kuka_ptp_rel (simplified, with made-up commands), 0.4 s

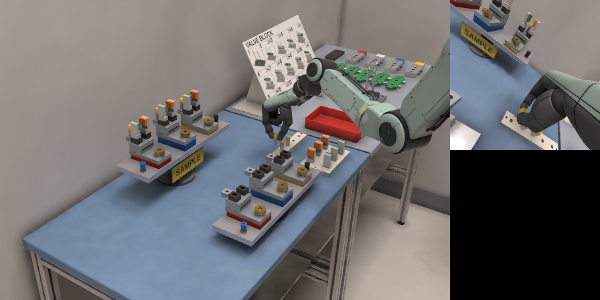R joints 45 24 76 19 -68 -32, 590 -392 956, 1 -1 -100, 97 -25 1, 0, tips 19 42 148, 22 69 150, 8 52 87, -13 49 76. Torso joints 805. Base. Camera 228 1074 1763, 29 -82 -50, -94 -34 0

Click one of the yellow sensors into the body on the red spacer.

PTP_REL {A1 -7.33, A2 -5.12, A3 18.05, A4 -5.18, A5 -10.49, A6 10.76}
SET_index({index_x -0.2, index_y -1.2, index_z -0.6})
SET_middle({middle_x 0.1, middle_y 0.8, middle_z -5.4})
SET_ring({ring_x 0.0, ring_y 0.1, ring_z -4.0})
